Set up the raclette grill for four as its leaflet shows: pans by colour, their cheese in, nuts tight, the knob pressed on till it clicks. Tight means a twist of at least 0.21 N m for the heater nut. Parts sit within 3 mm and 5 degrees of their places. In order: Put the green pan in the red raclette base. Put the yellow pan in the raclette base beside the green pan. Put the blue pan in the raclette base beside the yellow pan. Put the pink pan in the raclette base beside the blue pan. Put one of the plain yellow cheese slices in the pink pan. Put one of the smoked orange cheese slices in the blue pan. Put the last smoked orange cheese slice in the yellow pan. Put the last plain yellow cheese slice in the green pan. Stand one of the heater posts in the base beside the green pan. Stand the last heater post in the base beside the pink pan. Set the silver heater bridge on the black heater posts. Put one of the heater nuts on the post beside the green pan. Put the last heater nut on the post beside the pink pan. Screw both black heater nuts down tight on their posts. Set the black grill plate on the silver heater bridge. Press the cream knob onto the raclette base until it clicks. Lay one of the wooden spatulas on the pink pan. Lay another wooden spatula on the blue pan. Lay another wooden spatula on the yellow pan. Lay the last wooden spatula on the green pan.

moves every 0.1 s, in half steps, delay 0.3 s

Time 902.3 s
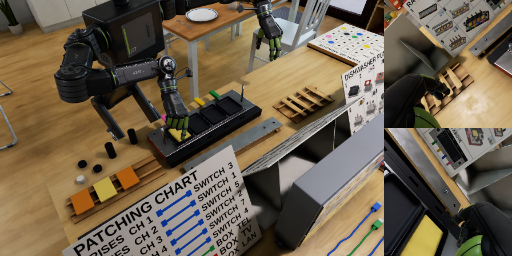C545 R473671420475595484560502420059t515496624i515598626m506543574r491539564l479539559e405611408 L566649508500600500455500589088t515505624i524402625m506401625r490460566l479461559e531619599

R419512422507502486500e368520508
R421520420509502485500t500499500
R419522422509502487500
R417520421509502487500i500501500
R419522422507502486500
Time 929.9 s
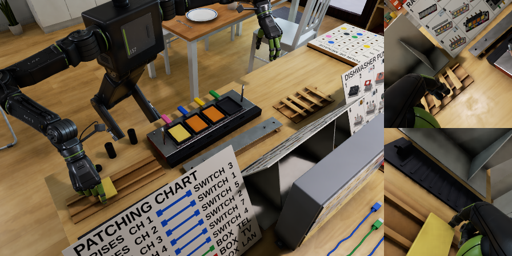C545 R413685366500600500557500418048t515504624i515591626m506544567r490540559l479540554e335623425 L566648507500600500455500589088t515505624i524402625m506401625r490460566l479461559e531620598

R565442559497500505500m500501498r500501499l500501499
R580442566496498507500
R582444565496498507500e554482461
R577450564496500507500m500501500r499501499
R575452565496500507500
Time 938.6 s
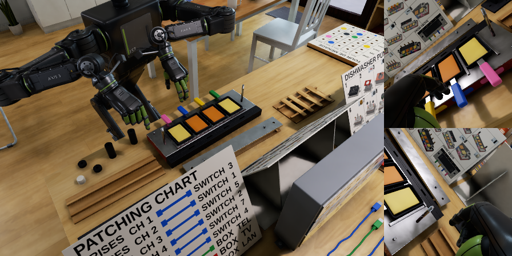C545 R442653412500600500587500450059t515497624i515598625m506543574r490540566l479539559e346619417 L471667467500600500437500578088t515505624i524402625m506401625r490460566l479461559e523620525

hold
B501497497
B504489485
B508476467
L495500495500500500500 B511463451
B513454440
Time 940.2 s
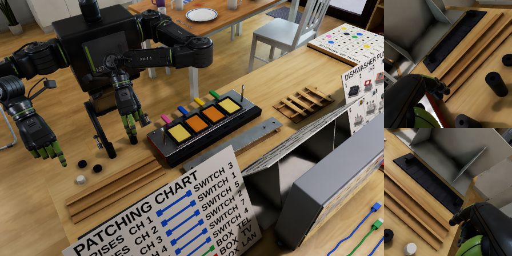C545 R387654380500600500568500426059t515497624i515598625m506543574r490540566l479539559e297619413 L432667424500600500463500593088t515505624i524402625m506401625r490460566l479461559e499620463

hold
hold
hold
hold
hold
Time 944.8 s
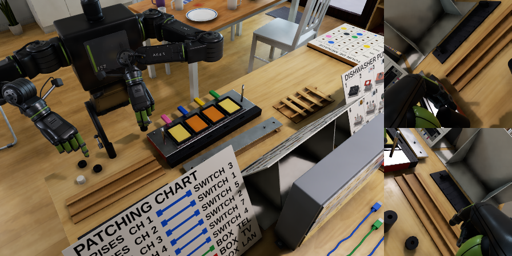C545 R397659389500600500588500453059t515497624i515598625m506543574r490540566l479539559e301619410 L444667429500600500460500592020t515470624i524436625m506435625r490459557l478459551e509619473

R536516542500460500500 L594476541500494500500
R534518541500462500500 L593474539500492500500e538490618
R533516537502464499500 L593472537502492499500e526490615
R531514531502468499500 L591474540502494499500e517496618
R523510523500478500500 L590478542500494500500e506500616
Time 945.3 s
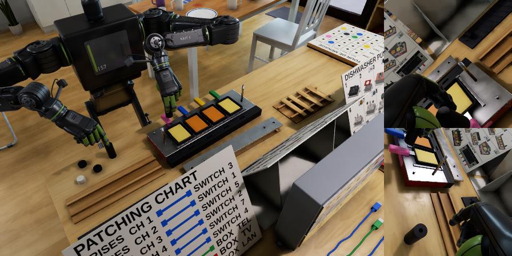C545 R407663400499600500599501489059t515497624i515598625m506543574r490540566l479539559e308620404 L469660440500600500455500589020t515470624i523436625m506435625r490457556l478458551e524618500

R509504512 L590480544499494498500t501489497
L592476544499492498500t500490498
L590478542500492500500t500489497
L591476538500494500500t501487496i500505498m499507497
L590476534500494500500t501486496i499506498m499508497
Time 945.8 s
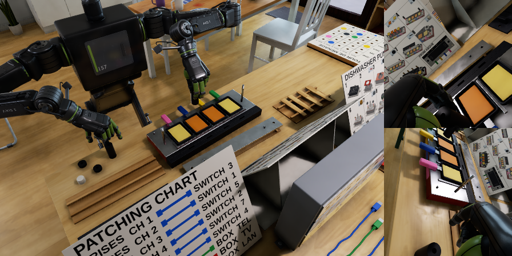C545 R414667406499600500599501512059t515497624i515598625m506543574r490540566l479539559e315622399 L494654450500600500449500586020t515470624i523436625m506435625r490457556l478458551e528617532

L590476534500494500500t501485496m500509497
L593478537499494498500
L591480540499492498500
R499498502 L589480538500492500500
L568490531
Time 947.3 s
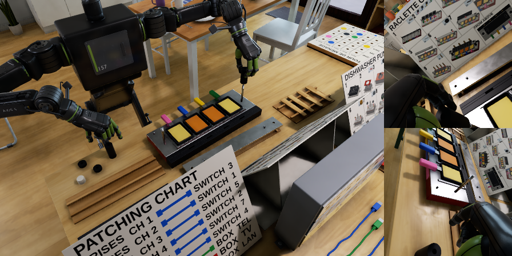C545 R414667407499600500599501512059t515497624i515598625m506543574r490540566l479539559e315622399 L539647469500600500440500580020t515470624i524436624m506435624r490457556l478458551e519620562

R496498499
hold
hold
hold
Rt500499500i501501500m500500503
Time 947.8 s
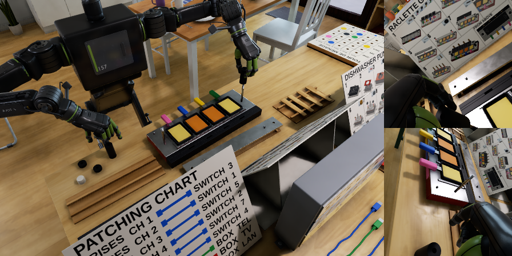C545 R413667406499600500599501512059t515497624i515598625m506543574r490540566l479539559e314622399 L538647469500600500440500580020t515470624i524436624m506435625r490457556l478458551e519620562

Rt500497500i503503500m499503518
Rt500494499i506506499m499519539
Rt500493499i507507499m500551546
Ri506505499m501553532
Rm501539510
Rm501520500
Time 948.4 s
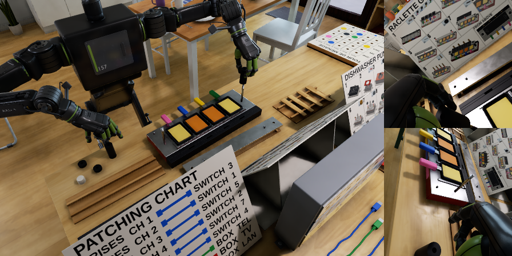C545 R413667406499600500599501512070t515492624i519602625m505553605r490540566l479539559e314622399 L538647469500600500440500580020t515470624i524436624m506435625r490457556l478458551e519620562

hold
hold
R498504501t500506501i500497501m500497499 L498506501501500496500
R498506501t500516501i500488501m500488499 L498514501502502491500
L496514501
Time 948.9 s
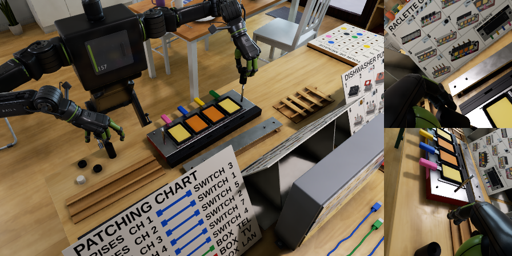C545 R413667406499600500599501512096t515488623i524606624m506606626r490540566l479539559e314622399 L538647469500600500440500580020t515470624i524436624m506435625r490457556l478458551e519620562

R498504501t500512500i500489500m500487500 L499510502
R496522501t500512500i500489500m500487501 L499508502
R496540501t500514500i500488500m500487501 L499508502
R496540501t500507500i500489500m500488500 L499504502
R498532501t500504500i500490500m500495500
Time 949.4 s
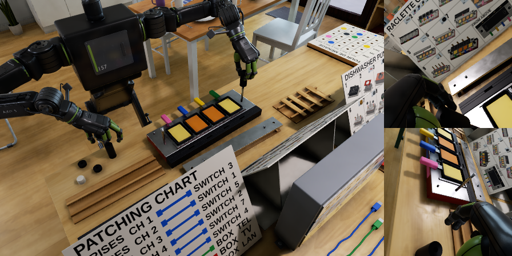C545 R413669406499600500599501512070t515506624i524591626m506591625r490540566l479539559e314622399 L539651469504600501440502580020t515470624i524436624m506435625r490457556l478458551e519620563

R501528502t500502500i500495500m500495500
R501524502i500497500m500497500
R499514502i500498500
R498504501t501508499i500495499m500495499r500500498l500500498
Rt500501500i500499500m500499500r501500500l500500501
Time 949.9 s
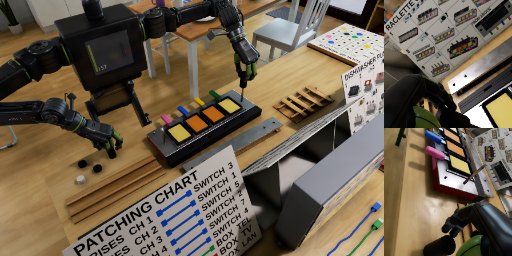C545 R413679406499600500599501512045t515517624i524576626m506577626r490540566l479539559e314626399 L539652469504600501440502580020t515470624i524436624m506435625r490457556l478458551e519620563

Rt500504500i500494500m500495500l500500501 Lm500507497
Rt500505500i500494500m500495500r500500501l500500501
R499498502t500505499i500498499m500497499r499500500l500500499
Rt500503500i500496500m500496500l501500500
Rt500503500i500496500m500496500l501500500
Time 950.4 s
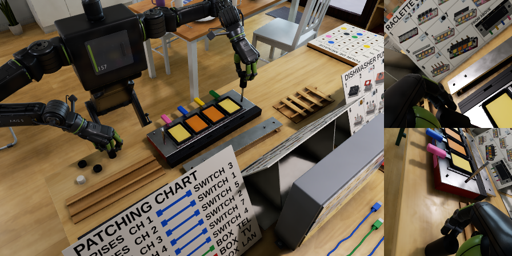C545 R413680406499600500599501512035t515521624i524571625m506572625r491540566l479539560e314626399 L539652469504600501440502580020t515470624i524436624m506435625r490457556l478458551e519620563

Ri500497501
Rt500503500i500496500m500495500
Rt500503500
Rt500502500m500499500
Rt500509498i499496499m500498499r500500498l500500498
Rt501515496i499493498m500495497r500500497
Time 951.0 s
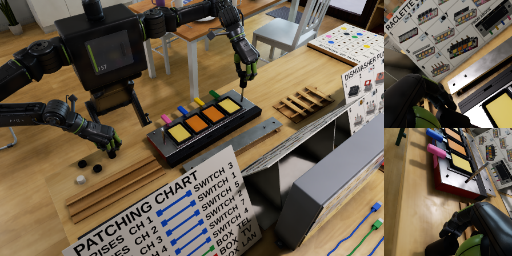C545 R413680406499600500599501512023t515527624i524565626m506565625r490540566l479539559e315626399 L539652469504600501440502580020t515470624i524436624m506435625r490457556l478458551e519620563

Rt501514496i499494498l501500497
Rt501511497i499493498m500494498r500500497
R498496501r500500497l501500498 L498500501
R502484501l500500498e503490497 L496518501
R509468504499504498500r500500497l500500498e507482494 L496538501
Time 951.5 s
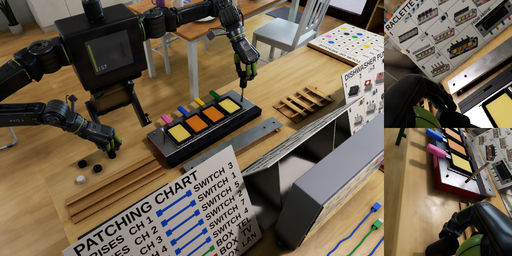C545 R413680406499600500599501512020t515529624i524563625m506565625r490540563l479539557e315626399 L539652469504600501440502580020t515470624i524436624m506435625r490457556l478458551e519620563

R529456507499518498500e527482485 L499552502
R550452508500532500500r500501497l500501498 L501560502t500489497i499504499m500508497
R563452510500538500500 L499558502t500487497i499505499m500509497
R565456512500538500500t502511497l500501498 L499550504t500486496i499506499m500510496
R565454510500538500500r500501499 L499534504
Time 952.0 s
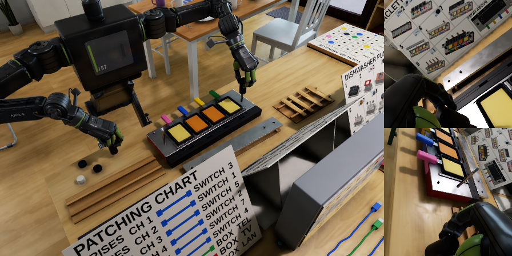C545 R418673407500600500600500503020t515529624i524563625m507564625r490540559l479539554e317624397 L539661469504600501440502580020t515470624i524436624m506435625r490457556l478458551e518621564

R564450508500540500500r500501499l500501499 L499520502t500490497i499505499m500508497
R562452506500540500500r500501499l500501499 L499508502t500497499i500501499m500503499
R561454504499538498500 Lt500501500i500499500m500499500
R559456505499538498500 L497496503t500503500i500497500m500497500
R556458508500538500500r500502499 L496488501t500505500i500495500m500495500
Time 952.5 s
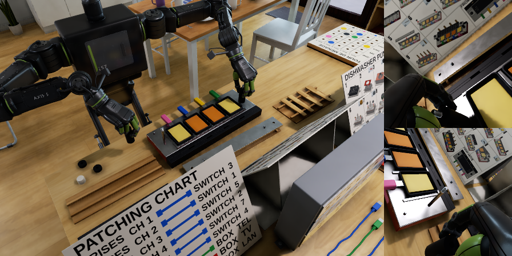C545 R436661409499600501595501467020t516529624i524563625m507564625r490541557l478541552e339618389 L539671469504600501440502580019t515470624i524436625m506435625r490457556l478458551e518621565

R553460506500540500500e589460507 L496462501t499511500i500489500m500490500r500502504l500501504
R551462505500538500500e585458515 L497436503m500493500r500501503l500501503
R555460506498538501500 L497422503t500506500i500495500r500502507l501502505
R556462508498536501500 L498428501r500501504l500500503
R541484506500524500500 L498456501r500500504l500500503
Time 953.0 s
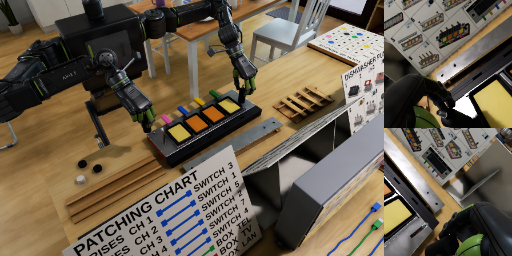C545 R452650411500600501577501436020t516529624i524563625m507564625r490543556l478542551e363609388 L539667469504600501440502580037t515478624i524427625m506426625r490458558l478459553e518621565

R519506503499512498500 Lr500500502l500500503
R502510501 Lr500500502l500500502
L496496499l501500501
Lr500500501l501500501
Lr500501501
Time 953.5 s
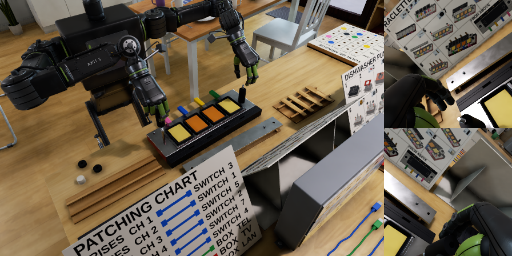C545 R463646412500600500560501420020t516529624i524563625m507564625r490543556l478542551e381603392 L539655470503600501440502580043t515482624i524424625m506424625r490459564l478460558e518620564

R498498501500500500500 Ll500501501
Lr500501501
R498504501
R499512502498500501500
R499516502
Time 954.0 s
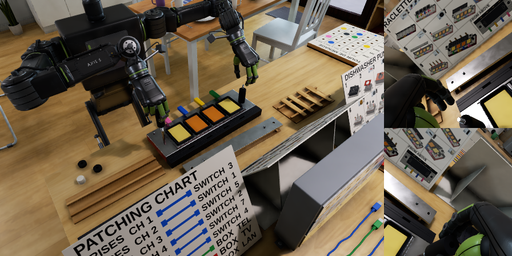C545 R463646412500600500560500420020t516529624i524563625m507564625r490543556l478542551e381604392 L539655470504600501440502580043t515482624i524424625m506424625r490460566l479461559e518620564

R499514502
R496512501
R496508501
R496506501
R496502501
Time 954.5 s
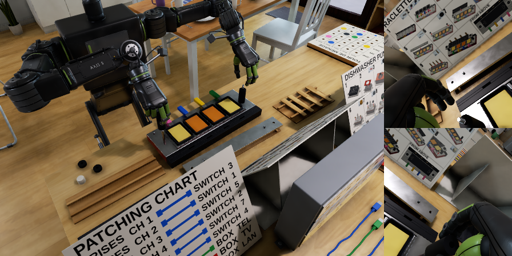C545 R463650412499600499560500420020t516529624i524563625m507564625r490543556l478542551e382605392 L539655470504600501440502580043t515482624i524424625m506424625r490460566l478461560e518620564

hold
hold
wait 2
R496496501
hold
hold
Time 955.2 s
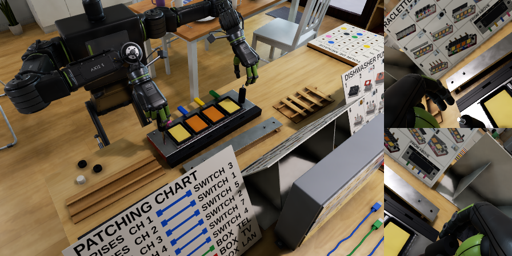C545 R463651412500600499560500420020t516529624i524563625m507564625r490543556l478542551e382606392 L539655470504600501440502580043t515482624i524424625m506424625r490460566l478461560e518620564

hold
R494518502 L511498478t500503500i500497500m500497500
R494540502i499495499m499494498 L523502455500502500500t500507500i500494500m500493500
R496558499e501526496 L533512429501504502500t500507500i499493500
R496566499t500513497i499494498m499493497e502510499 L540524417499504502500t500505500m500495500e531500423
R496562501t500514497i499492498m500492497e506532498 L542536416499504502500t500504500i500496500m500496500e527500424
R497546503t500516495i499491497m500491496 L540542425498504501500t500505500i500495500m500495500
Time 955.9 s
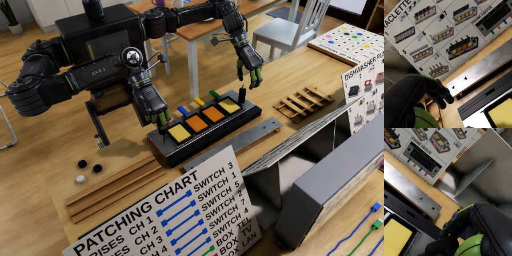C545 R463657412500600499560500420020t516529624i524564626m506564625r490543556l478542551e382609392 L543656463503600501441501581051t515486624i524420625m506420625r490460566l478461560e521621560

R496532501t500516495 L537554428
R496518499t500510498i499495499m500494498 L535558431498504501500t500504500i500497500m500497500
R498508501t500503500i499499500m500498500 L527546445
Rt500499500i500501500m500501500 L515530463500502500500
R496496501t500497500i500503500m500503500 L506512482
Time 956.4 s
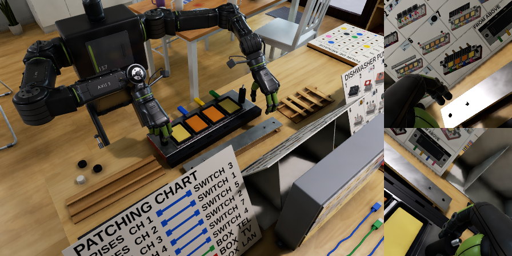C545 R463670412500600499560500420019t516530624i524563625m506564625r490543556l478542551e383616391 L554668441500600500444500583065t515493624i524413625m506413625r490460566l478461560e527622539

R496490501t500495500i500505500m500505500
R496468501t500489500i500512500m500511500r500498504l501499504
R498446501t500492500i500510500m500508500l500499503
R500434500i500506500r500498507l501498506
R507434496t500497500i499503500m500503500r500500504l500500503e504460507
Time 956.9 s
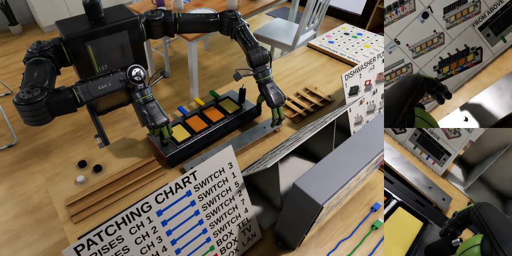C545 R463670412499600500560500420028t516525624i524568626m506569625r490543556l478542551e383616391 L558674434500600500445499584068t515495624i524412625m506412625r490460566l478461560e528625530

R534450481500502500500t500494500i499505500m500506500r500500504l500500503
R565476464500504500500t500495500i500504500m500504500l500500502
R579514456500504500500t500493500i500506500m500506500r500500502
R581544454501504498500 L498498499
R576562453501506498500t500494500i500506500m500506500r500499501l500500501
